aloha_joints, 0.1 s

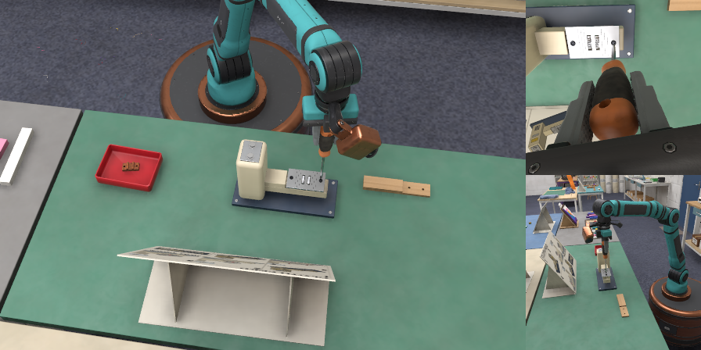R joints -29 17 62 -1 100 18, 722 361 251, 1 -1 -100, -19 98 -1, 33. Camera 1518 351 1295, -54 -9 -83, -14 99 -2
[-0.503, 0.299, 1.089, -0.010, 1.748, 0.312, 0.30]

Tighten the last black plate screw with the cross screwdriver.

[-0.496, 0.298, 1.090, 0.001, 1.747, -0.286, 0.01]
